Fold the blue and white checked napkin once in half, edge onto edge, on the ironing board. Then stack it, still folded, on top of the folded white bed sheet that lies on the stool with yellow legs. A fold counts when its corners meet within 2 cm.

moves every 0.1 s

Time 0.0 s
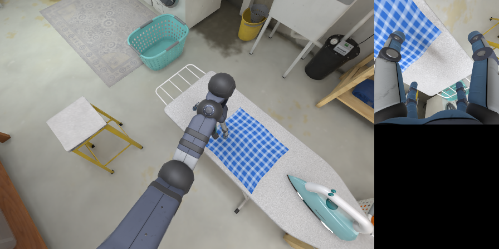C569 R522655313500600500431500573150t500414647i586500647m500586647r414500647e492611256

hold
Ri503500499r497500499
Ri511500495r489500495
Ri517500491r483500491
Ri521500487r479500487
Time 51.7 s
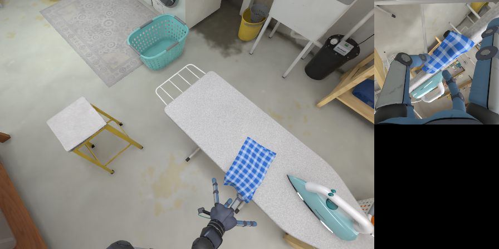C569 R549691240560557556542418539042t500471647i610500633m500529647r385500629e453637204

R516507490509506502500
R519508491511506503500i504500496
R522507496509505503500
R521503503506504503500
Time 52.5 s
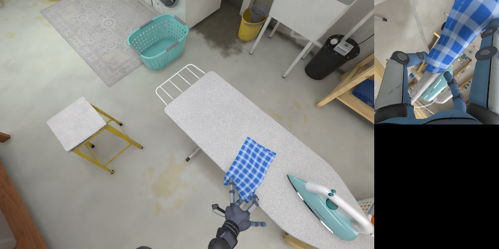C569 R565694240563550559551416517052t500466647i609500634m500534647r385500629e468638200

R498490503497499497500t500506498i503500497m500490497r504500503
R493489502496497497500t500502500i505500496m500497500r500500499
R491488502495496496500t500505501m500496501r499500499
R490490503494495496500t500507501m500498501
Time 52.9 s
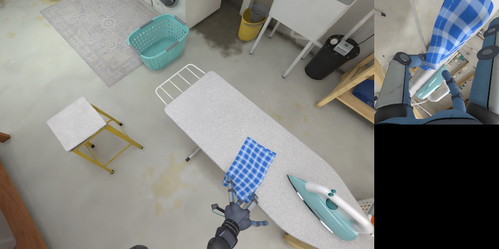C569 R563689241563551559546415524041t500471646i612500632m500528646r387500630e464638201

R490492508493495496500t500510500m500496500
R491495510493496496500t500505500m500495500
R490498510495497497500t500505500m500495500
R489499508497498499500m500495500
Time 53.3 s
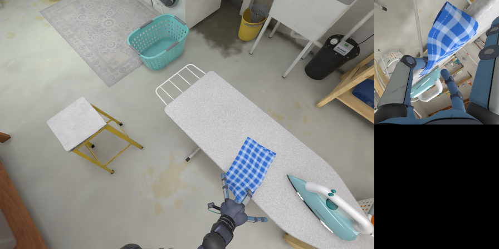C569 R559687244562553558540415535029t500479647i613500630m500524647r385500629e459638202

R488500504t500501500m500497500
R488501500499500501500t500504498i500500499m500494498r501500501
R491500498t500501500i501500499m500499500r500500501
Rt500501499m500498499
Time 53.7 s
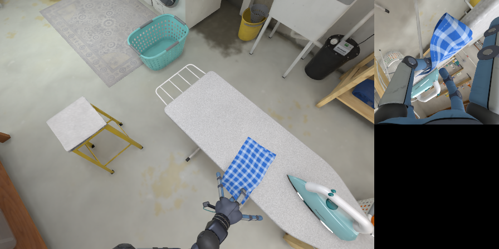C569 R554687245562555557540416537020t500483646i612500631m500518646r386500629e454638202

Rt500504498i501500499m500493497r503500503
Rt500499501i503500497m500500501r501500500
Rt500501500m500499500
Rt500504499i501500499m500494498r501500500
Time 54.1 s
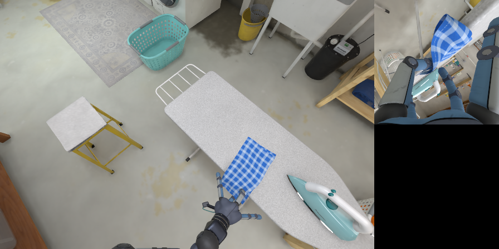C569 R553687245562555557540416537017t500483646i611500632m500516646r389500632e454638202

Rt500499501i503500498m500502501r498500498
Rt500497501r495500496
Ri504500496
Rr494500494
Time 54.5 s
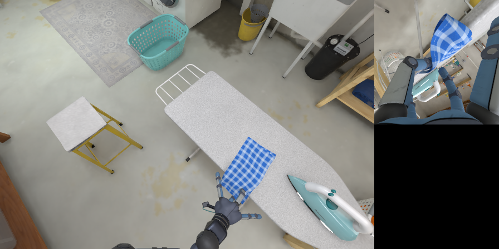C569 R553687245562554557540416537019t500482646i613500630m500517646r388500632e454638202

Rr497500497
R498501502t500501500m500499500
R494501505500500501500t500504498i498500502m500494497r499500499
R492501507499500501500t500501500i501500500m500499500r497500497
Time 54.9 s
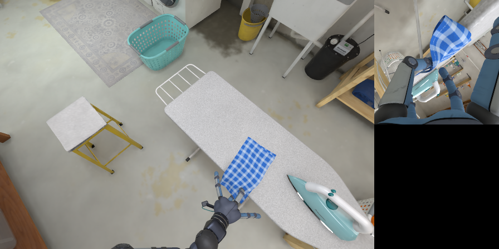C569 R553687246561555557540416537019t500482646i614500629m500517646r388500632e453637202

R492501508t500501499i500500501m500498499r497500497
R493501506t500504498i497500503m500494497r499500499
Rt500500501i499500500m500501501r496500497
Rt500500501m500499500
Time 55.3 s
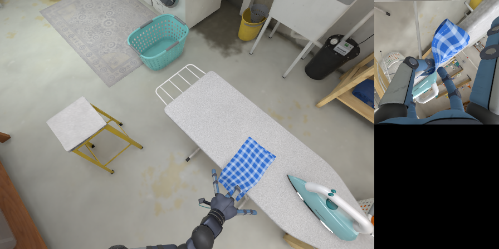C569 R549688249561556556541417538010t500486645i613500630m500512644r390500633e450637201

Rt500503499i499500501m500495498r499500499
Rt500501501i503500497m500500502r498500498
R500500501t500503501m500499502
Rt500502501m500500502
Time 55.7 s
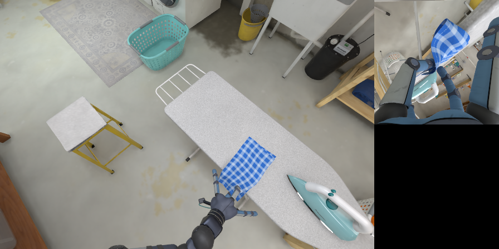C569 R549688249561556556541417538009t500487646i611500632m500512646r386500630e450637201

Rt500505500m500496500
Rt500505500m500495500
Rt500505500m500495500
Rt500505500m500495500
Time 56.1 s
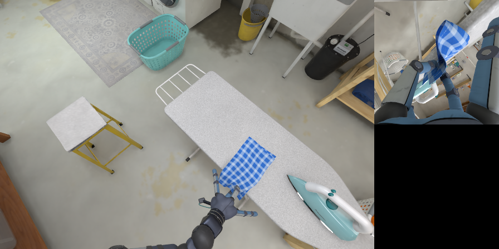C569 R549688249561555557541417538001t500492647i611500633m500509647r385500629e450637201

Rt500505500m500494500
Rt500507499m500492500
Rt500505498m500491500
Rt500510495i503500497m500487493r502500501
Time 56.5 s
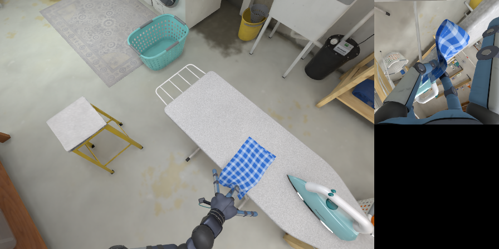C569 R549688249561555556541417538000t500492649i611500633m500509651r385500629e450637201

Rt500514492i500500499m500480487r506500505
Rt500517491i497500503m500476484r506500505
Rt500516491i495500504r506500505
Ri495500503m500475485r506500505
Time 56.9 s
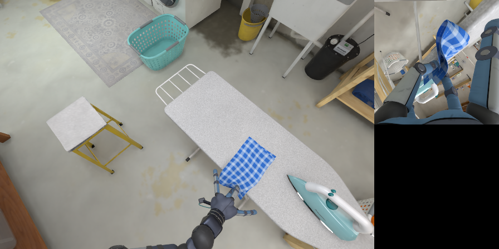C569 R549688249561556556541417538000t500494648i607500636m500510651r391500634e450637201

Ri495500503r507500505
Ri496500503r507500504
Ri493500504r507500504
Rr507500504
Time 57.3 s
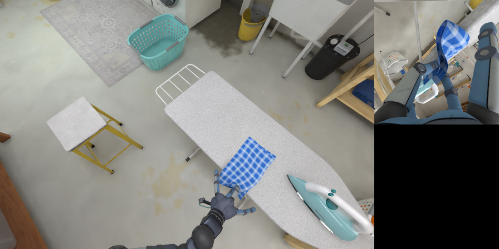C569 R549688249561556556541417538000t500494648i601500640m500510651r400500640e450637201

Ri497500502r507500504
Ri497500502r507500504
Rr507500503
R499496500499502500500i499500500
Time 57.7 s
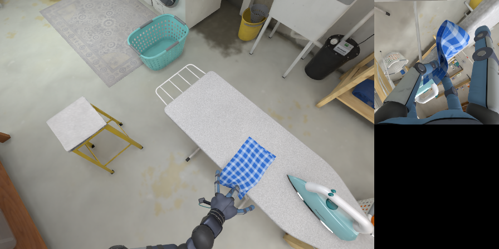C569 R549688249561556556541417538000t500494648i596500643m500510651r408500644e450637201

R497490500496505498500
R494485499494509497500i500500499
R492479497494511497500i497500501
R486476494496511499500i496500502
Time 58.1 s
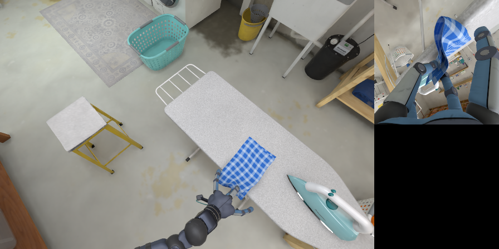C569 R547681248569557545542418539000t500494648i594500643m500510651r411500645e443636195

R480476490500509502500i495500502
R475480486503507505500
R471483483504505506500
R468488482502504506500
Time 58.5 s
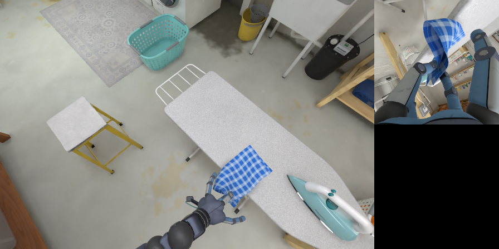C569 R538673243570560539550420533000t500494648i589500645m500510651r411500645e434631186

R467494481500502505500
R467497481499501504500e471482485
R465500481498500504500
R466501481498500503500
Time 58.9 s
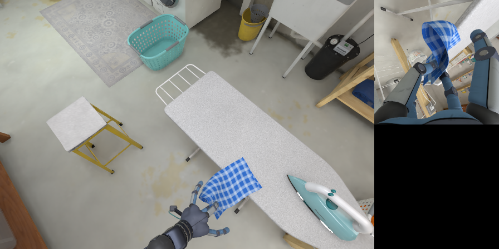C569 R521670234566566536558425532000t500494648i589500645m500510651r411500645e422624178

R466502481498500504500
R466503481498500504500
R467505481498500503500
R469506484498500503500
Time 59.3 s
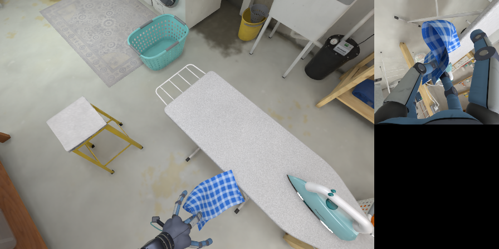C569 R506672225562571534562429534000t500494648i589500645m500510651r411500645e410613172

R475506486498500503500
R484505491499500502500
R493503496
hold
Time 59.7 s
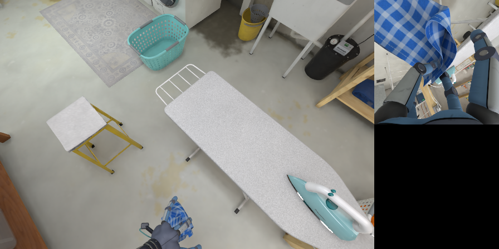C569 R498674221560573533564432535000t500494648i589500645m500510651r411500645e405607170

hold
hold
hold
hold
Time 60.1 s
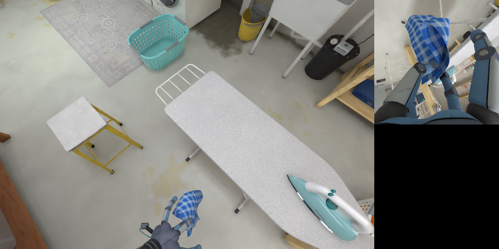C569 R498674221560573533564432535000t500494648i589500645m500510651r411500645e405607170

hold
hold
hold
hold
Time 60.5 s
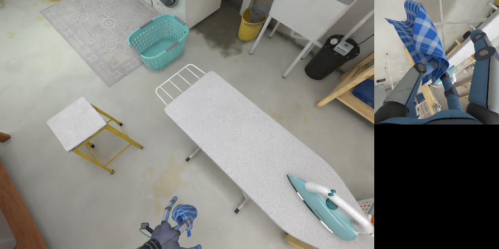C569 R498674221560573533564432535000t500494648i589500645m500510651r411500645e405607170

hold
hold
hold
hold
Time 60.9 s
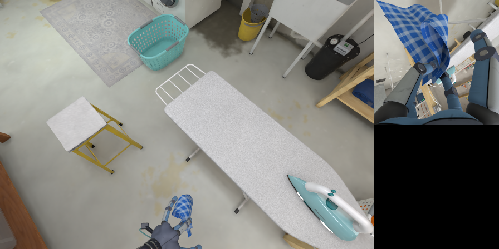C569 R498674221560573533564432535000t500494648i589500645m500510651r411500645e405607170

hold
hold
hold
hold
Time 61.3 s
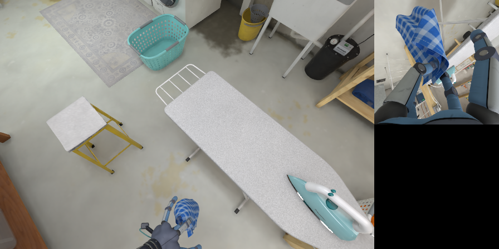C569 R498674221560573533564432535000t500494648i589500645m500510651r411500645e405607170

hold
hold
hold
hold
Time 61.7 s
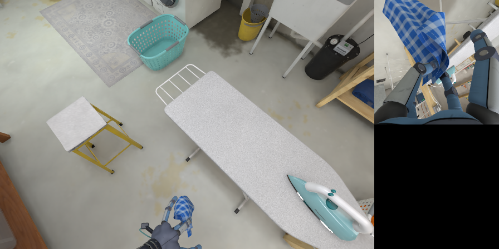C569 R498674221560573533564432535000t500494648i589500645m500510651r411500645e405607170

hold
hold
hold
hold
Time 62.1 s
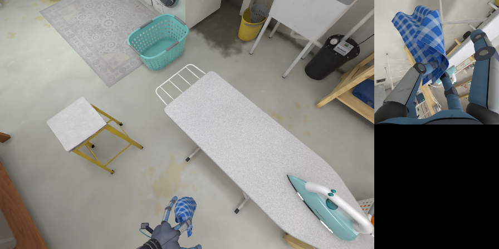C569 R498674221560573533564432535000t500494648i589500645m500510651r411500645e405607170

hold
hold
hold
hold
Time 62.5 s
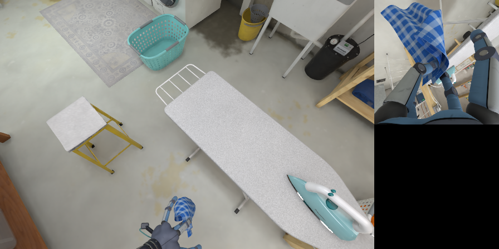C569 R498674221560573533564432535000t500494648i589500645m500510651r411500645e405607170

hold
hold
hold
hold
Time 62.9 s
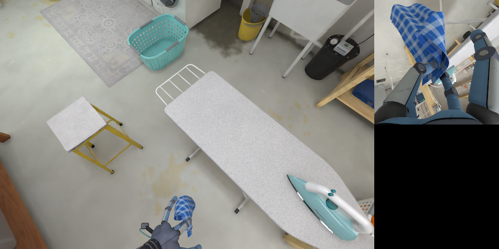C569 R498674221560573533564432535000t500494648i589500645m500510651r411500645e405607170

hold
hold
hold
hold
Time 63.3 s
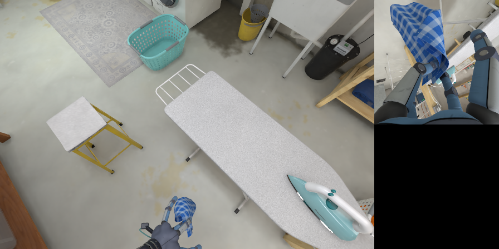C569 R498674221560573533564432535000t500494648i589500645m500510651r411500645e405607170

hold
hold
hold
hold
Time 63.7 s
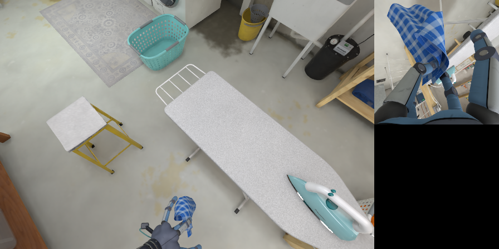C569 R498674221560573533564432535000t500494648i589500645m500510651r411500645e405607170

hold
hold
hold
hold
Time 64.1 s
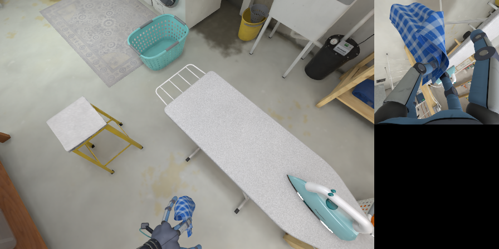C569 R498674221560573533564432535000t500494648i589500645m500510651r411500645e405607170

hold
hold
hold
hold
hold
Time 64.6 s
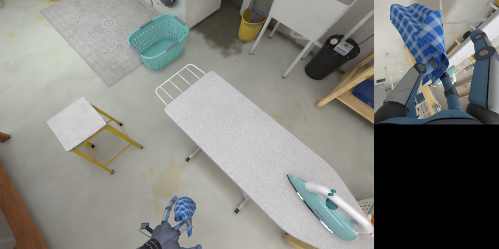C569 R498674221560573533564432535000t500494648i589500645m500510651r411500645e405607170

hold
hold
hold
hold
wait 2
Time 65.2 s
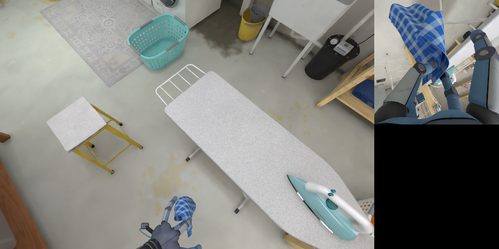C569 R498674221560573533564432535000t500494648i589500645m500510651r411500645e405607170

hold
hold
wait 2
R500502500
R500508500e500509499
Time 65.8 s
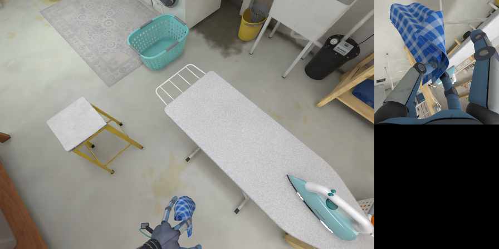C569 R498674221560573533564432535000t500494648i589500645m500510651r411500645e405607170

R500516500e500518499
R500519500e499521500
R500516500e500517500
R500510500e500510500
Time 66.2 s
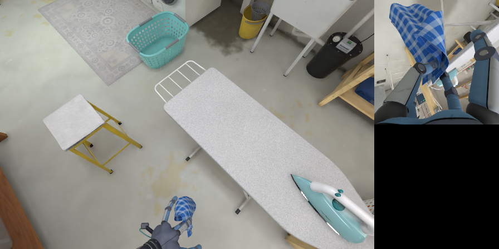C569 R496676224559573533564432536000t500494648i589500645m500510651r411500645e403609171

R500503500
hold
hold
hold
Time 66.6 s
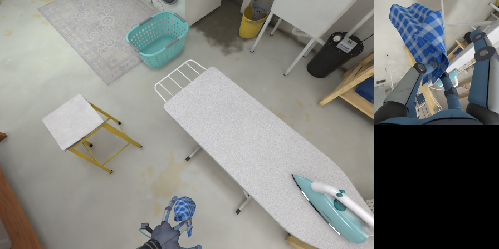C569 R496675224559573533564432536000t500494648i589500645m500510651r411500645e403608172

hold
hold
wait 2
B500500501
B502501504
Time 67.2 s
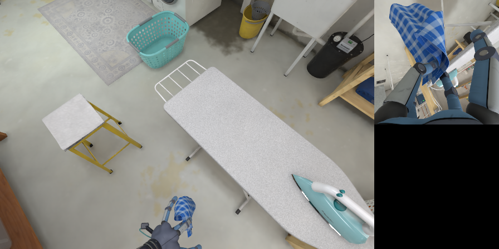C569 R496675224559573534564432536000t500494648i589500645m500510651r411500645e403608172

B504503510
B506504516
B508506522
B510508527
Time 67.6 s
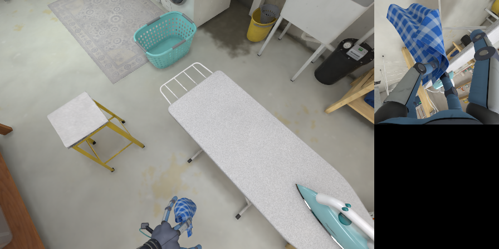C569 R498674222560573533564432536000t500494648i589500645m500510651r411500645e405607170

B512509533
B513510538
R500500500 B515512543
B517514548
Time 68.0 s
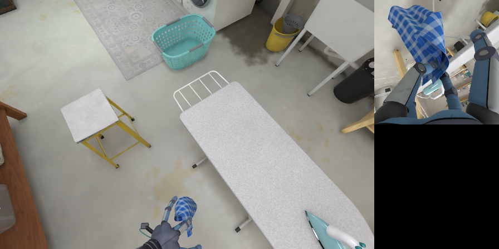C569 R501675222560573533564432536000t500494648i589500645m500510651r411500645e408608170

B519515553
B520516557
B522517561
B523518565
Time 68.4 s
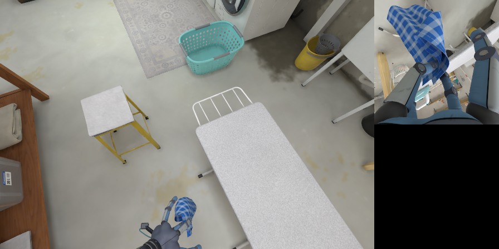C569 R501672225559573535563432538000t500494648i589500645m500510651r411500645e409605170

B524520569
B525521572
B526521574
B527522577
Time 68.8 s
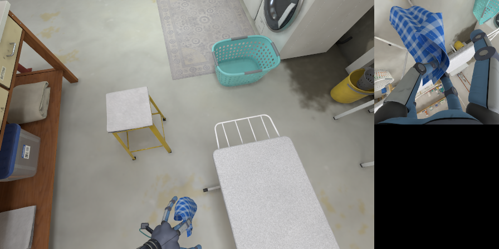C569 R498677222559573534563432537000t500494648i589500645m500510651r411500645e404610169

B528523579
B528523581
B528524582
B528524583
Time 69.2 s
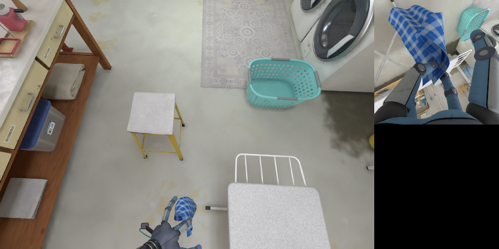C569 R500676226559573535563432537000t500494648i589500645m500510651r411500645e407609172

B529524583
B529524583
B529524583
B528524582
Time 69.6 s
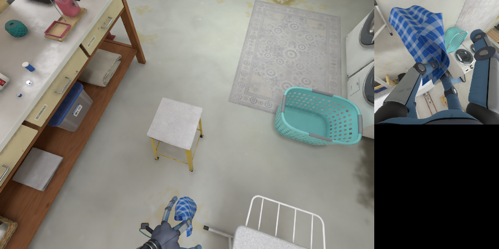C569 R498677220558573536562432538000t500494648i589500645m500510650r411500645e406610164

B528523581
B528523579
B527522577
B526522575
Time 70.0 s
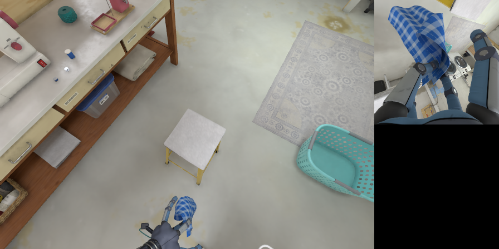C568 R498675225559573535563432537000t500494648i589500645m500510650r411500645e405608171

B525521572
B524520569
B523518566
B522517562
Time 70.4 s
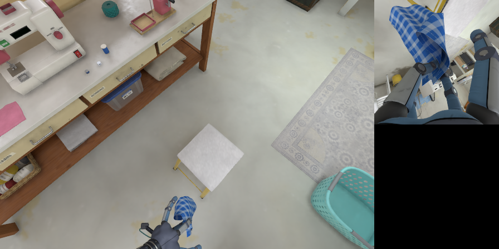C568 R497674224559573535563432537000t500494648i589500645m500510650r411500645e404607170

B520516558
B519515553
B518514549
B516512544
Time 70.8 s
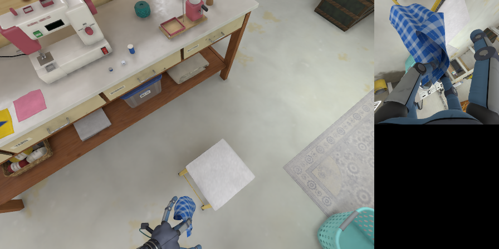C569 R502679226559573534563432537000t500494648i589500645m500510650r411500645e409612173

B514511539
B512509533
B510507528
B508506522
